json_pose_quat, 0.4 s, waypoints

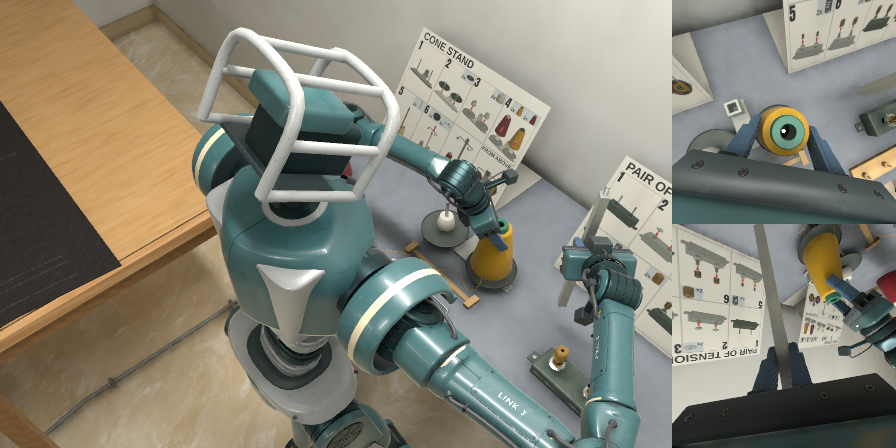R 469 -257 294, 60 60 -54, -71 71 0, 16. L 465 -72 152, 40 -27 -88, -56 -83 0, 62. Base. Camera -283 -577 1271, 35 52 -78, 79 -61 -6
{"right": {"position": [0.469, -0.257, 0.294], "rotation": [0.446, -0.336, 0.809, 0.183], "gripper": 0.016}, "left": {"position": [0.465, -0.072, 0.152], "rotation": [0.074, 0.925, -0.285, 0.238], "gripper": 0.062}, "base": [0.000, 0.000, 0.000]}

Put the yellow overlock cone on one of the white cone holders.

{"right": {"position": [0.468, -0.257, 0.294], "gripper": 0.007}, "left": {"position": [0.465, -0.072, 0.153], "rotation": [0.072, 0.925, -0.286, 0.241], "gripper": 0.086}}
